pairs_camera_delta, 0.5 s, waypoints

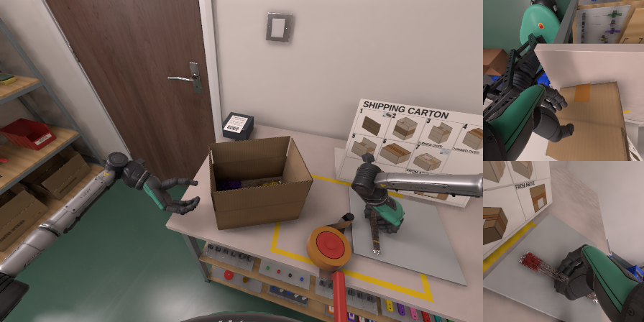R 427 180 640, 5 63 78, 94 23 -24, 20, tips 15 29 124, 21 64 125, 4 64 125, -13 64 122, -28 66 109. L -143 94 607, 99 -10 13, -6 -97 -23, 36, tips 15 -21 124, 21 -72 125, 4 -72 125, -12 -73 122, -28 -74 109. Base. Head 0 45. Camera 1432, 0 -69 -72

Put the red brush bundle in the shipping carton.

R: position x=+0 y=+0 z=+0 grip=-17 thumb thumb_x=+0 thumb_y=+9 thumb_z=-2 index index_x=+0 index_y=-5 index_z=-1 middle middle_x=+0 middle_y=-3 middle_z=+0 ring ring_x=+0 ring_y=-6 ring_z=+0 little little_x=+0 little_y=-7 little_z=+0 | L: position x=+0 y=+0 z=+0 grip=-1 thumb thumb_x=+0 thumb_y=+0 thumb_z=+0 index index_x=+0 index_y=+0 index_z=+0 middle middle_x=+0 middle_y=+0 middle_z=+0 ring ring_x=+0 ring_y=+0 ring_z=+0 little little_x=+0 little_y=+0 little_z=+0
